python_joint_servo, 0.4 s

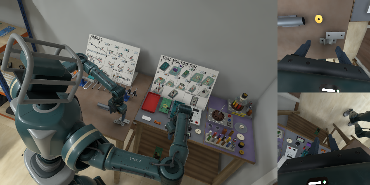R joints 110 66 -109 96 98 -88 141, 461 -381 182, 0 0 -100, -92 39 0, 32. L joints 87 12 -101 97 85 -79 95, 398 -19 69, 0 0 -100, 14 -99 0, 84. Torso joints 430. Base. Camera -141 -558 1056, 57 42 -71, 68 -73 11
right.servo_j([1.918, 1.154, -1.910, 1.669, 1.708, -1.538, 2.456])
right.gripper.move(0.032)
left.servo_j([1.519, 0.203, -1.759, 1.694, 1.490, -1.384, 1.650])
left.gripper.move(0.084)
torso.move(0.430)
base.move(0.000, 0.000, 0.000)

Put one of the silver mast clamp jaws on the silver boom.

left.servo_j([1.467, 0.143, -1.769, 1.625, 1.450, -1.364, 1.875])
